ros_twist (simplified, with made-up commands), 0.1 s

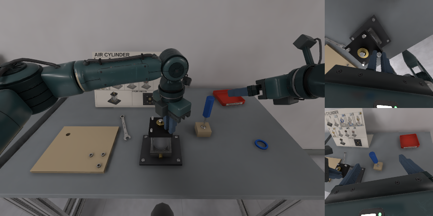R 484 -257 280, 77 28 -57, 34 -94 0, 110. L 438 -24 164, 0 0 -100, -77 -64 0, 12. Base. Head 0 38. Camera 116 0 496, 79 0 -62, 0 -100 0

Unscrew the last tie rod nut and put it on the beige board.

right_twist: {linear: {x: 0.000, y: 0.000, z: 0.000}, angular: {x: 0.00, y: 0.00, z: 0.00}}
right_gripper: {position: 0.110}
left_twist: {linear: {x: 0.000, y: 0.000, z: 0.000}, angular: {x: 0.02, y: -0.03, z: 1.99}}
left_gripper: {position: 0.000}
cmd_vel: {linear: {x: 0.000, y: 0.000}, angular: {z: 0.00}}
head: {pan: 0.00, tilt: 0.00}
